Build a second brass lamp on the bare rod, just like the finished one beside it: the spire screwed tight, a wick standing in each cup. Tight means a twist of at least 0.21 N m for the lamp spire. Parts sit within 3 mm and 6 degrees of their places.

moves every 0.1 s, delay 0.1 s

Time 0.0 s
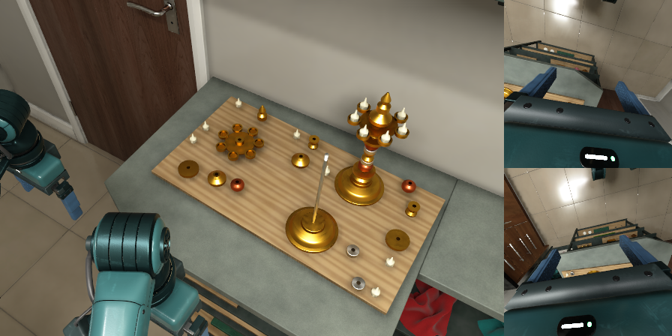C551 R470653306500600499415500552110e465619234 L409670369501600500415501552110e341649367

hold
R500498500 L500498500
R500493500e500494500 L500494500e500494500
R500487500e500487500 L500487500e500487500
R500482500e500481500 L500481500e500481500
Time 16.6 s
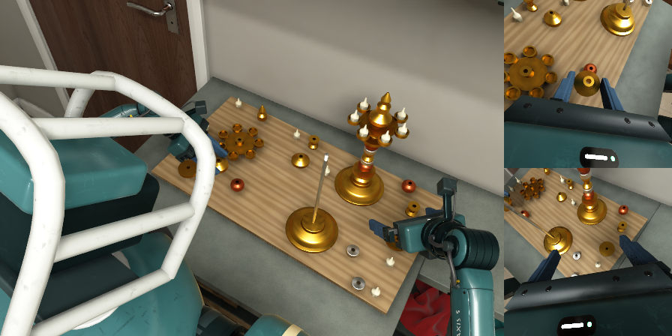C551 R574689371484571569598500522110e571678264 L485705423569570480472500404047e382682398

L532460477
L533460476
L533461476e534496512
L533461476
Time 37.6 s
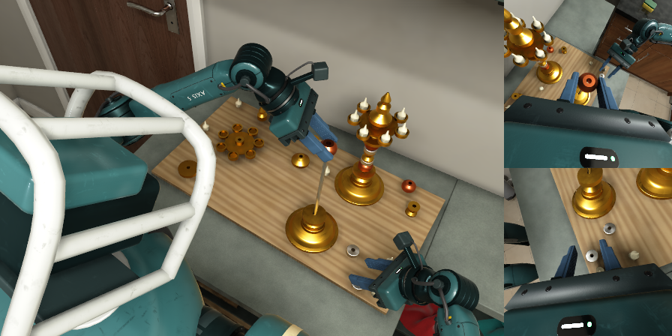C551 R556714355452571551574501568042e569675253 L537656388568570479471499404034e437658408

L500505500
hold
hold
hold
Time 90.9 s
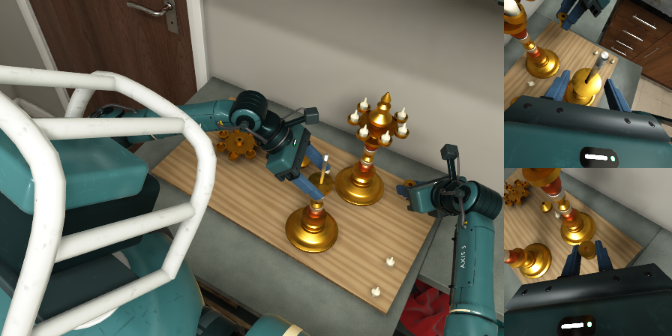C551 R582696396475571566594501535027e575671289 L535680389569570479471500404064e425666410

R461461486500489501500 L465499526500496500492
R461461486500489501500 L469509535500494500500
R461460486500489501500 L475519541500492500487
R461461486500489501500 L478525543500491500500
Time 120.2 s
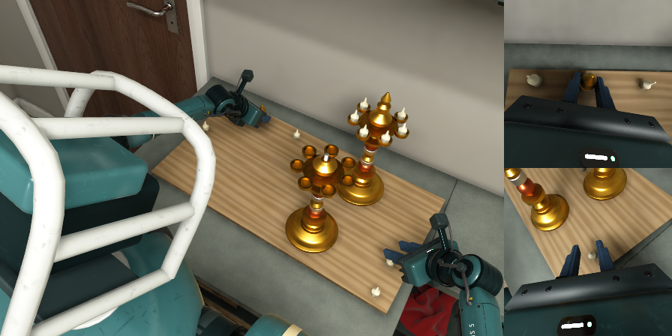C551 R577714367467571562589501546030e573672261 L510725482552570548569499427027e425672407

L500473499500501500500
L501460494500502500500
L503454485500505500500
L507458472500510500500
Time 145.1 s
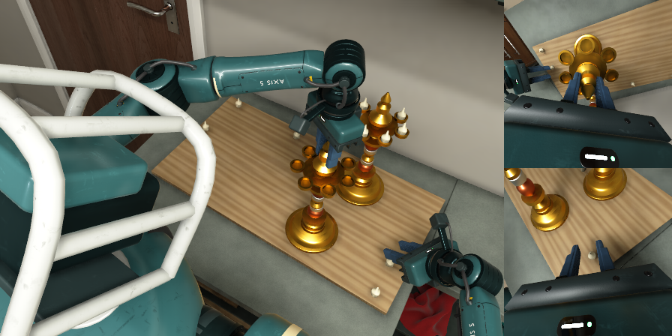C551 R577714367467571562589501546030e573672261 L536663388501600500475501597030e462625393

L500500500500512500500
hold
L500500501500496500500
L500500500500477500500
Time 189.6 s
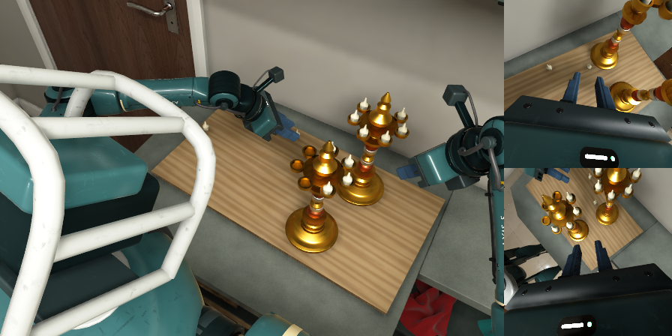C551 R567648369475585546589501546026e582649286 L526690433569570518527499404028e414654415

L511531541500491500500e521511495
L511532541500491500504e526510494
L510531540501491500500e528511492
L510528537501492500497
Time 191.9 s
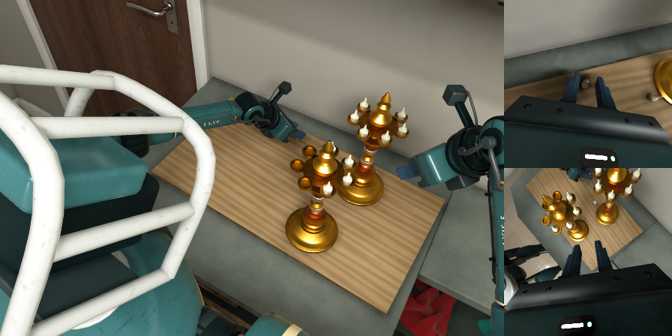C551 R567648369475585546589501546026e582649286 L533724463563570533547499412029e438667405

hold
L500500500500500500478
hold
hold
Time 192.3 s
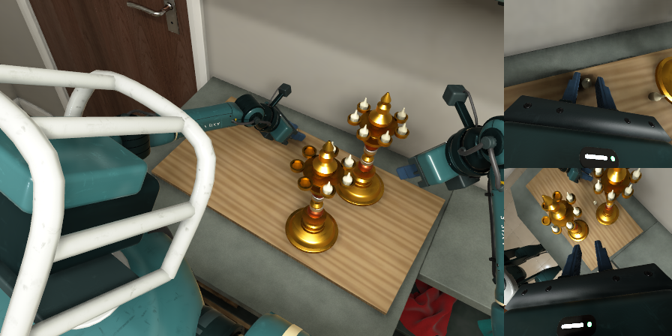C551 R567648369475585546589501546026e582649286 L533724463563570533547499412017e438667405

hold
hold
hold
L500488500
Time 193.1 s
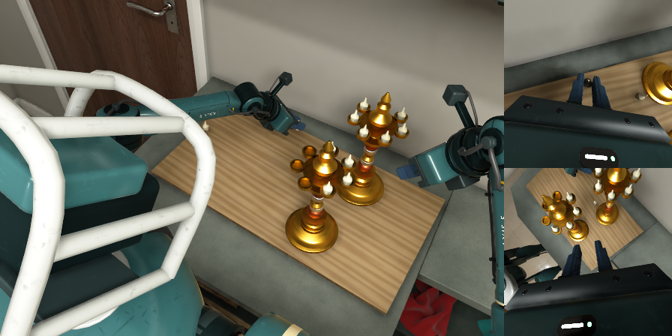C551 R567648369475585546589501546026e582649286 L533709461564570531544499410016e432660409

L500462467500515500500
L500466462500518500500
L500468461500519500500
L500469460500519500500
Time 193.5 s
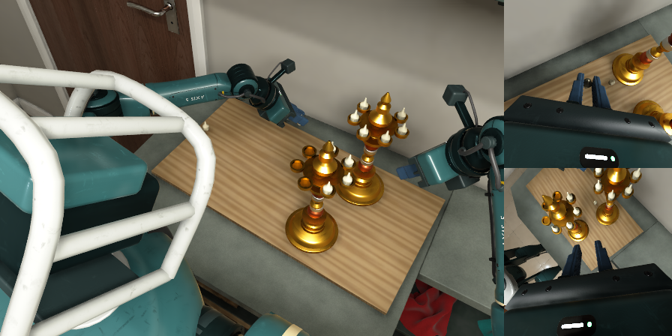C551 R567648369475585546589501546026e582649286 L533694446570570515521500402016e424655413

L500469460499519500500
L499469460499519500500
L499468460500519500500
L499469460500519500500
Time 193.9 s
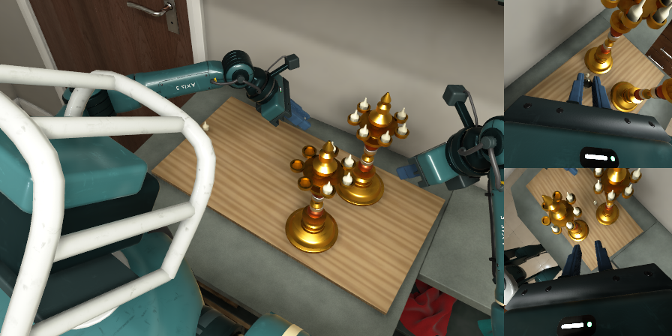C551 R567648369475585546589501546026e582649286 L532679427571570493490500400016e421651414

L499468461499519500500
L499469461499519500500
L499468461500519500500
L498469461500519500500
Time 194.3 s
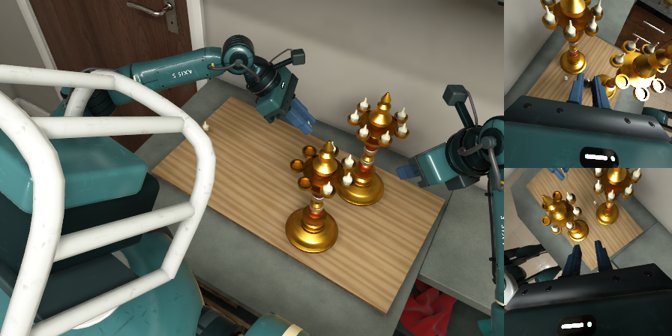C551 R567648369475585546589501546026e582649286 L532667412567570476467500406016e423647415

L497473463500518500500
L498488471500514500500
L499505481499509500500
L500514491499504500500
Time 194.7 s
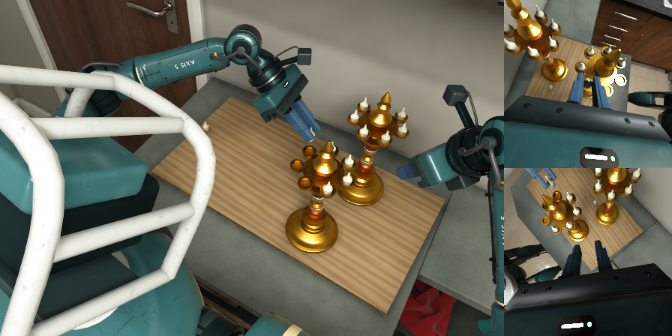C551 R567648369475585546589501546026e582649286 L531661400561570463448500415016e426645414

L500516498
L500514501
L500512501
L500507500
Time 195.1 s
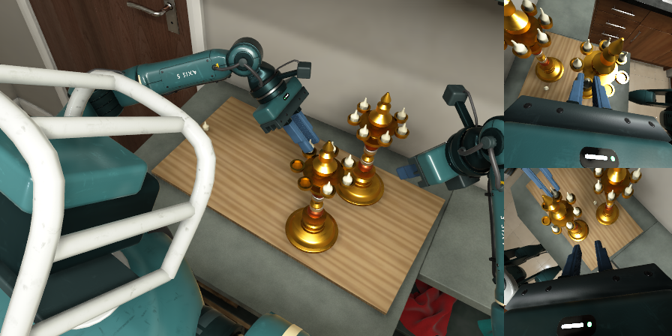C551 R567648369475585546589501546026e582649286 L531667399561570462447500415016e425649414

L500503500
hold
hold
L500500500500500500515
L500500500500500500510
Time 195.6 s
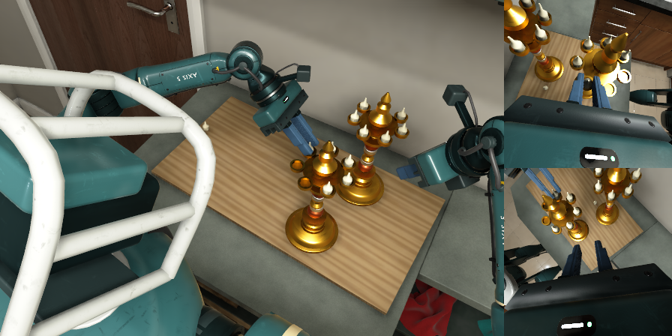C551 R567648369475585546589501546026e582649286 L531668399561570462447500415022e425649414

hold
hold
L500498500
L497488502
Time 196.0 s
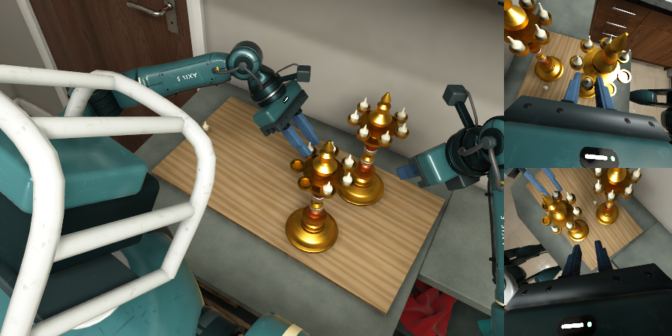C551 R567648369475585546589501546026e582649286 L531668399561570462447500415026e425649414

L495480505500499500500
L493488514500495500500
L493504523500490500500
L493521532500485500500
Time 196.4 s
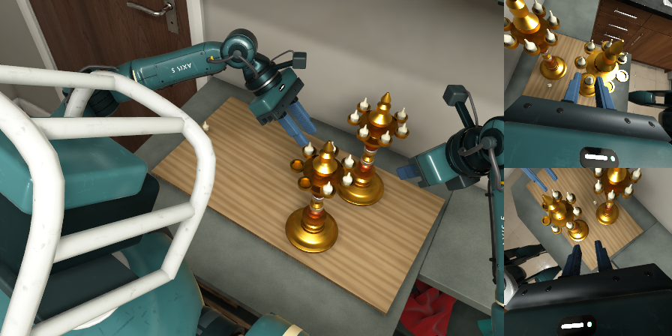C551 R567648369475585547589501546026e582649286 L528664405564570467454500411026e422647415

L495532536500482500504
L498539537500481500500
L502541536500482500500
L510544531500484500500
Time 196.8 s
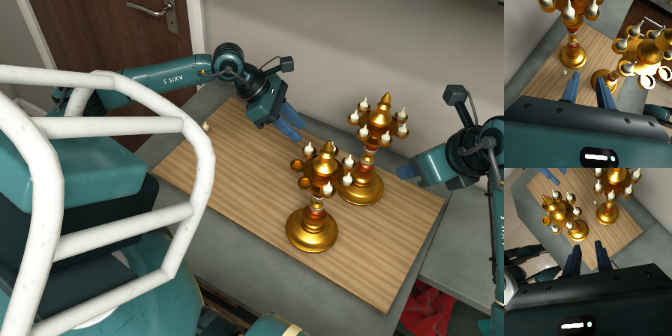C551 R567648369475585546589501546026e582649286 L527679420570570485479500402030e416653415

L518546525500487500500
L526545518500491500500
L531543512501493500500
L535541507501496500500
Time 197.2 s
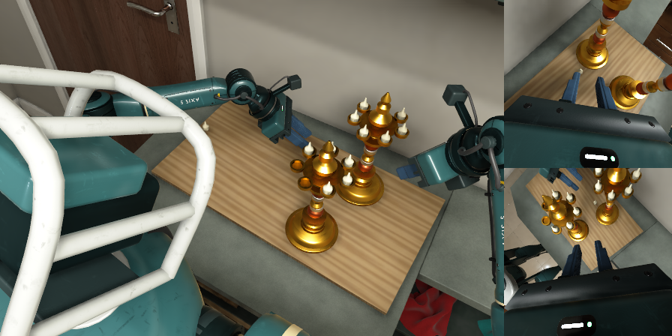C551 R567648369475585546589501546026e582649286 L537698429571570495494499400030e426660411

L535538504500498500500
L528528501500499500500
L519518500501499500500
L510509500
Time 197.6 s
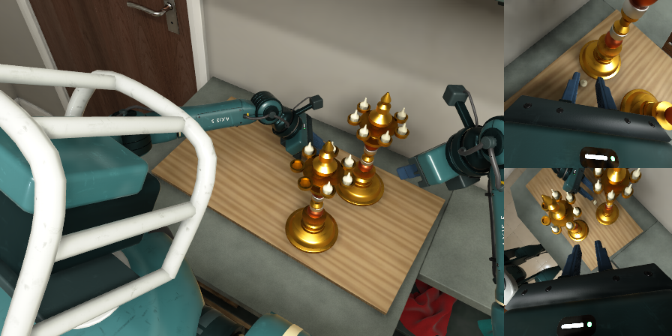C551 R567648369475585546589501546026e582649286 L549711430571570497496499400030e440665404

L505505500
L503502500
hold
hold
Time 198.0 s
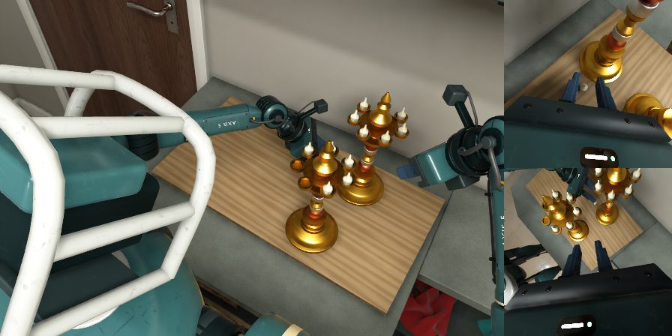C551 R567648369475585546589501546026e582649286 L551712430571570497496499400030e442665403

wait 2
L500507501
L500515501
L500519500
L501518500
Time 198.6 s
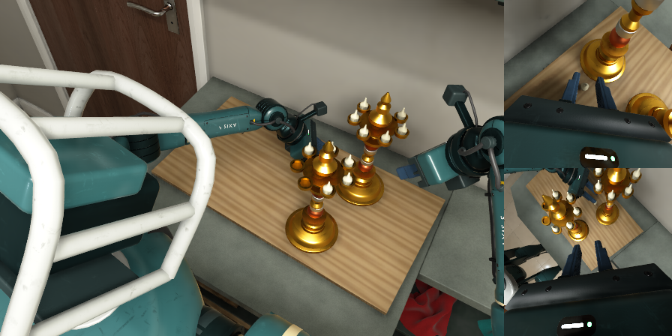C551 R567648369475585546589501546026e582649286 L551717431571570497496499400030e444668402

L500517500
L500514500
L500508500
hold
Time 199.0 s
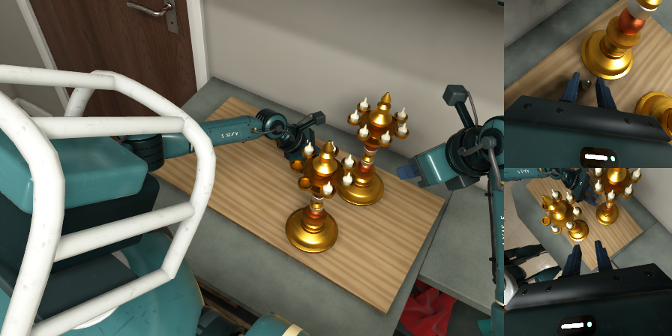C551 R567648369475585546589501546026e582649286 L551723431571570497496499400030e445670399

L500501500
L500500500500500500477
hold
L500500500
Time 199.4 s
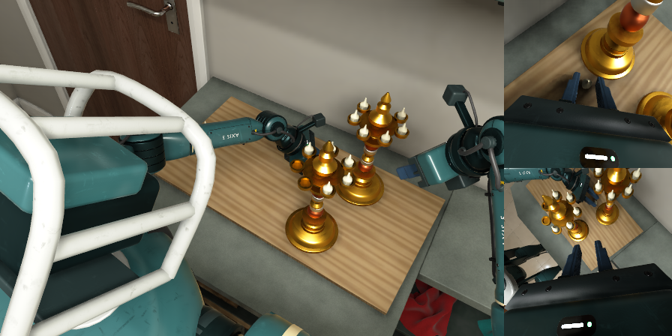C551 R567648369475585546589501546026e582649286 L551723431571570497496499400018e445670399

hold
hold
hold
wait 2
L500488500
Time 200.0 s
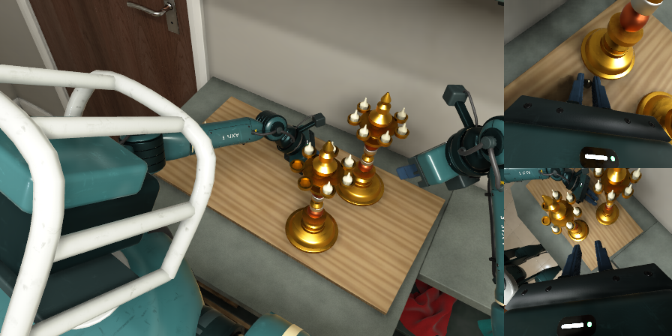C551 R567648369475585546589501546026e582649286 L551723431571570497496499400016e446670399

L499474500
L496460498500502500500
L493452495500505500500
L486449491500511500500
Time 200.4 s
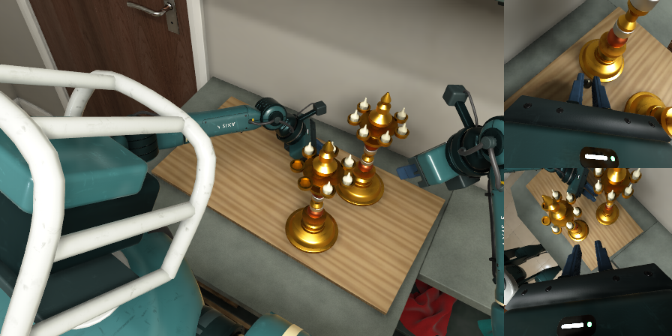C551 R567648369475585546589501546026e582649286 L549708430571570495493500400016e440664405

L479452486499516500500
L475453483499518500500
L474453482500519500500
L473453482500520500500
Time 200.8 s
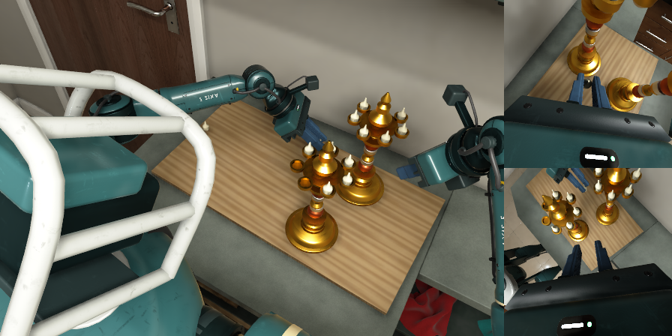C551 R567648369475585546589501546026e582649286 L539688423568570479470500405016e431657411

L473454481499520500500
L474455479499520500500
L475455476500520500500
L479458469500519500500
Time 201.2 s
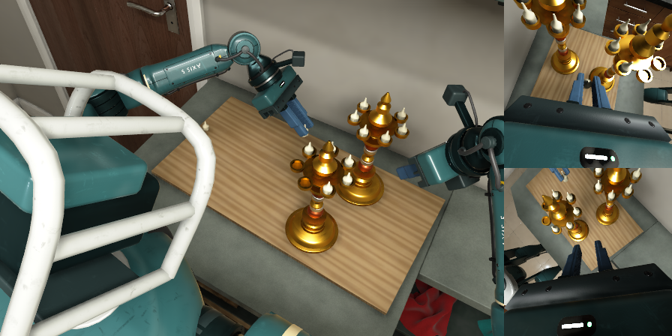C551 R567648369475585546589501546026e582649286 L526666413558570459441501419016e426649414

L483463462499517500500
L492473454499513500500
L501484449499509500500
L507493447500506500500
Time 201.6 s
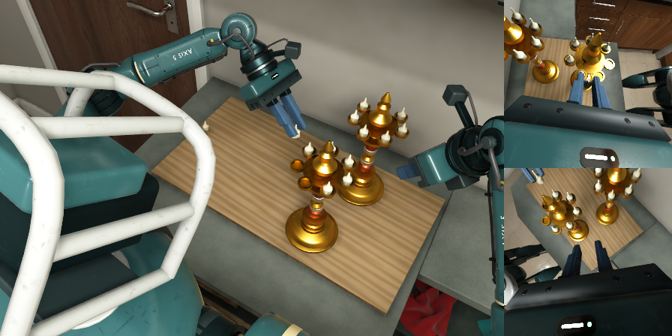C551 R567648369475585546589501546026e582649286 L524656393550570449428500430016e427645414

L510500451e509498498
L508510463
L505519477499501500500
L502521490
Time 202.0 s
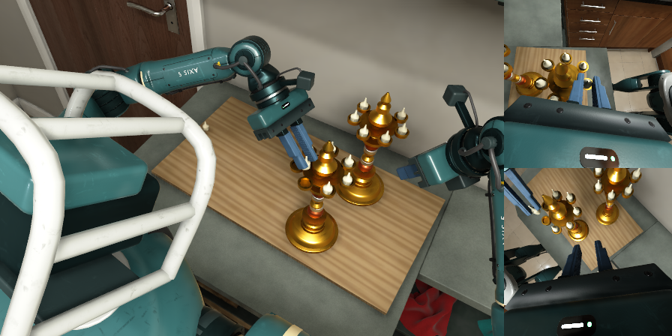C551 R567648369475585546589501546026e582649286 L527660379549570448427500432016e429647413

L501518498
L500515500
L500512500
L500507500
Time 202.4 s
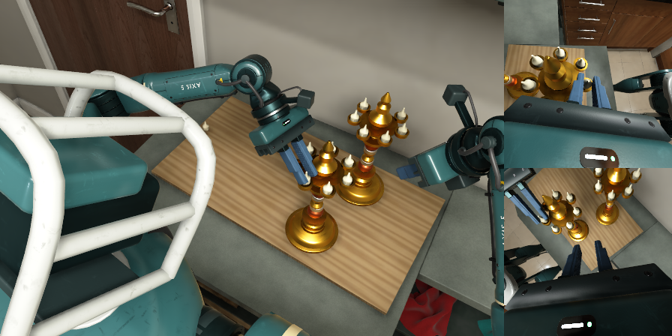C551 R567648369475585546589501546026e582649286 L527667379549570448427500432016e429651413

L500503501
hold
hold
L500500500500500500515
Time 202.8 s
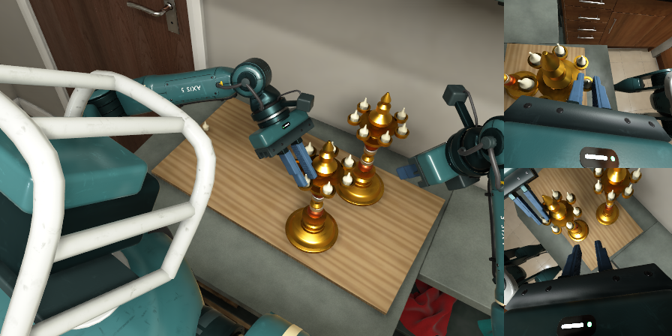C551 R567648369475585546589501546026e582649286 L527667379549570448427500432016e428651413

L500500500500500500510
hold
hold
L500498500
L498488502
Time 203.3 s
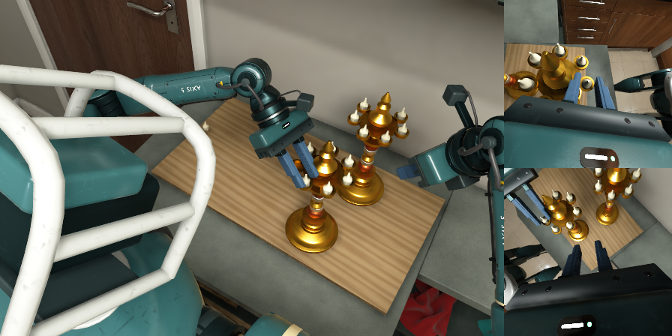C551 R567648369475585546589501546026e582649286 L527667379549570448427500432026e428651413

L495479506
L489480515500498500500
L484488525500495500500
L479504534500492500500
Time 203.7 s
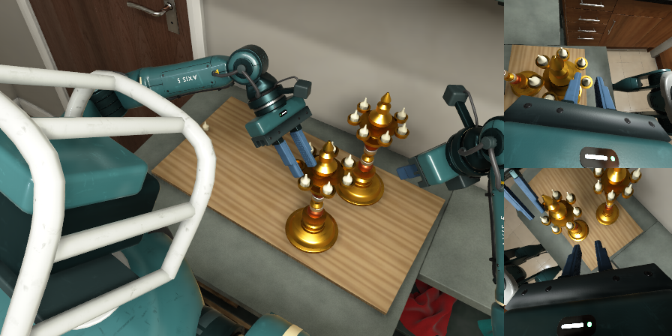C551 R567648369475585547589501546026e582649286 L524660383550570449428500430026e424647414

L476517540500490500500
L474524541500490500500
L474525541500490500504
L475527542500489500500
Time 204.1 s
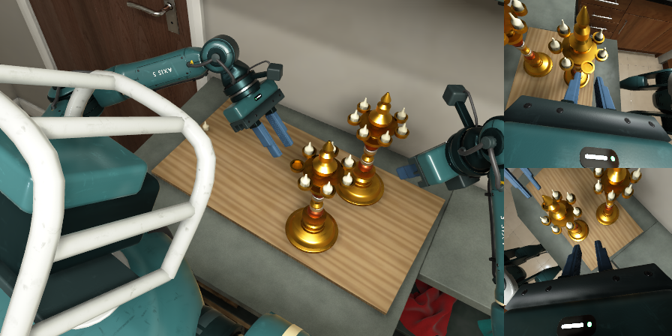C551 R567648369475585547589501546026e582649286 L513667400557570457439500421026e409652415

L475527542500489500500
L475527541500490501497
L475527541500490501500
L475527541500489500500
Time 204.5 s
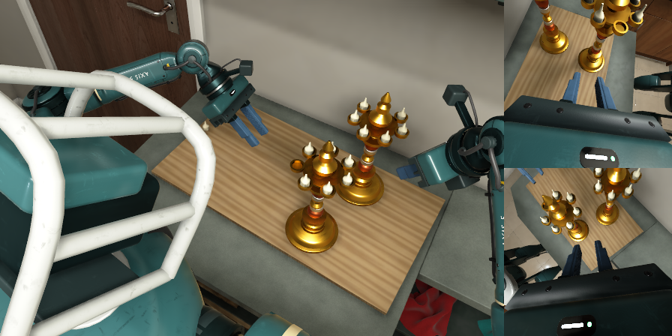C551 R567648369475585547589501546026e582649286 L503679418563570466452500412027e397657413

L474527542500489500500
L475526542500490500500
L475526541501489500500
L474527541501489500505
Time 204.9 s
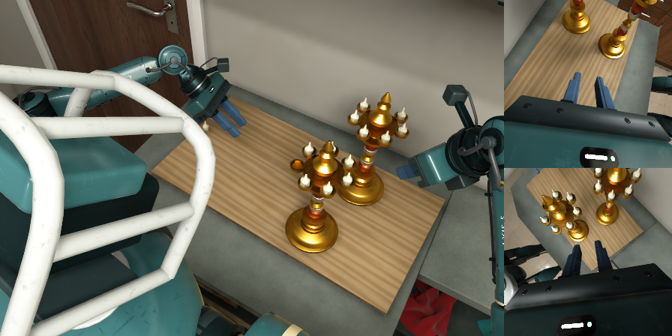C551 R567648369475585547589501546026e582649286 L492690436567570476467500406027e390660411

L474527542500489500500
L475527542500489500500
L475527541500489500500
L475526540500490501500
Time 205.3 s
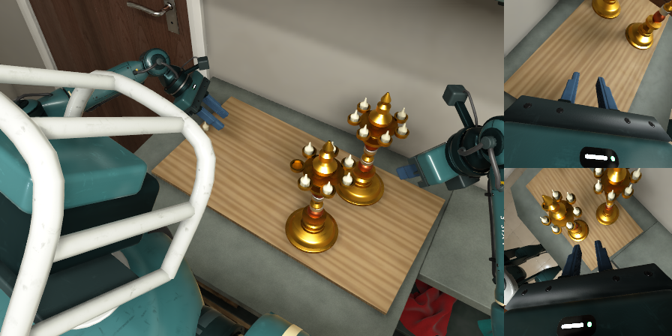C551 R567648369475585546589501546026e582649286 L481702454571570487482500402032e387663409

L476524537500491501500
L482518528500493500503
L488512519501495500500
L494507511501497500495
